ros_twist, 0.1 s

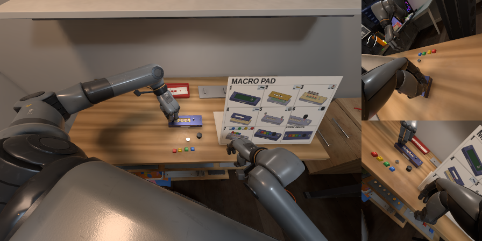R 370 -100 53, -5 -3 -100, 85 52 -5, 31, tips 17 23 123, 26 71 125, 6 71 125, -13 40 67. L 456 222 40, 0 0 -100, 37 93 0, 0, tips 18 -40 122, 24 -54 124, 6 -53 123, -14 -43 57. Head 22 56. Camera 116 27 596, 52 21 -83, 37 -93 0

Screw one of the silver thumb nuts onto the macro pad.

right_twist: {linear: {x: 0.000, y: 0.001, z: 0.000}, angular: {x: 0.00, y: 0.00, z: 0.00}}
right_gripper: {position: 0.031}
right_thumb: {thumb_x: 0.000, thumb_y: 0.000, thumb_z: 0.000}
right_index: {index_x: 0.000, index_y: 0.000, index_z: 0.000}
right_middle: {middle_x: 0.000, middle_y: 0.000, middle_z: 0.000}
right_ring: {ring_x: 0.000, ring_y: 0.000, ring_z: 0.000}
left_twist: {linear: {x: 0.000, y: 0.001, z: 0.000}, angular: {x: 0.00, y: 0.00, z: 0.00}}
left_gripper: {position: 0.000}
left_thumb: {thumb_x: 0.000, thumb_y: 0.080, thumb_z: 0.030}
left_index: {index_x: 0.000, index_y: -0.060, index_z: 0.020}
left_middle: {middle_x: 0.000, middle_y: -0.060, middle_z: 0.020}
left_ring: {ring_x: 0.000, ring_y: 0.010, ring_z: 0.040}
head: {pan: 0.00, tilt: 0.00}
